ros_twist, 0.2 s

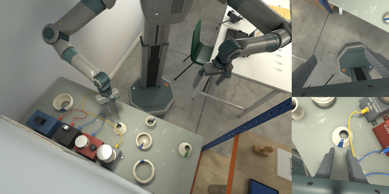R 507 -375 139, 32 10 -94, 35 -94 2, 31. L 493 169 337, 0 0 -100, 0 -100 0, 128. Base. Camera 913 -267 1034, -48 11 -87, 15 99 4

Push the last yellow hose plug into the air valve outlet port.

right_twist: {linear: {x: -0.232, y: 0.001, z: -0.071}, angular: {x: 0.01, y: -0.02, z: 1.22}}
right_gripper: {position: 0.031}
left_twist: {linear: {x: 0.000, y: 0.000, z: 0.000}, angular: {x: 0.00, y: 0.00, z: 0.00}}
left_gripper: {position: 0.128}
cmd_vel: {linear: {x: 0.000, y: 0.000}, angular: {z: 0.00}}
